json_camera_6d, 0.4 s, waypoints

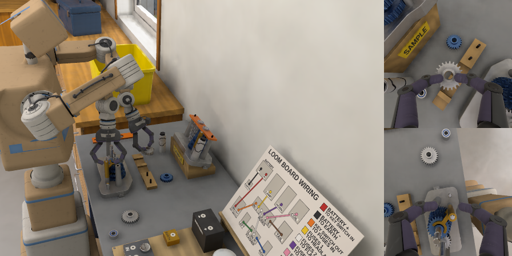R -322 142 1413, -2 98 22, -98 2 -20, 37, tips 0 -27 130, 0 27 131. L -194 91 1597, 37 90 25, -51 42 -75, 19, tips 0 19 131, 0 -16 131. Base. Camera 1865, 7 -86 -51
{"right": {"position": [-0.322, 0.142, 1.413], "rotation": [0.197, 0.219, -0.956, -0.980, 0.019, -0.197], "gripper": 0.037, "thumb": [0.000, -0.027, 0.130], "index": [0.000, 0.027, 0.131]}, "left": {"position": [-0.194, 0.091, 1.597], "rotation": [0.774, -0.151, -0.615, -0.514, 0.418, -0.749], "gripper": 0.019, "thumb": [0.000, 0.019, 0.131], "index": [0.000, -0.016, 0.131]}, "base": [0.000, 0.000, 0.000]}

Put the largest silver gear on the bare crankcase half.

{"right": {"position": [-0.279, 0.202, 1.376], "rotation": [0.598, 0.288, -0.748, -0.801, 0.247, -0.545], "gripper": 0.037, "thumb": [0.000, -0.027, 0.130], "index": [0.000, 0.027, 0.131]}, "left": {"position": [-0.317, 0.039, 1.514], "rotation": [0.656, -0.071, -0.752, -0.687, 0.357, -0.633], "gripper": 0.004, "thumb": [0.000, 0.004, 0.121], "index": [0.000, 0.006, 0.116]}, "base": [0.000, 0.000, 0.000]}
